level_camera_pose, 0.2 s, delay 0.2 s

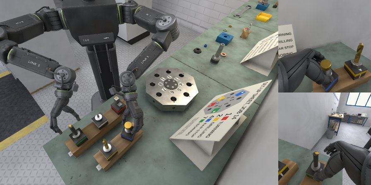R -279 557 285, 40 83 -39, -70 0 -71, 68, tips 13 -1 104, 18 80 105, 3 80 105, -10 80 102, -24 81 89. L -40 583 292, -34 81 -47, -73 9 67, 48, tips 12 -9 105, 17 -70 105, 3 -70 105, -11 -70 102, -23 -72 92. Base. Camera 720, 1 77 64, 100 -1 0
R430639321540583461430500429068t500500500i500500500m500500500r500500500l500500500 L490646323466581453427509567048t500500500i500500500m500500500r500500500l500500500 B500500500

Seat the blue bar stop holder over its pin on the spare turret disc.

R430639321540583461430500429069t500499500m500501500 L490646323481581445410508543048m500501500
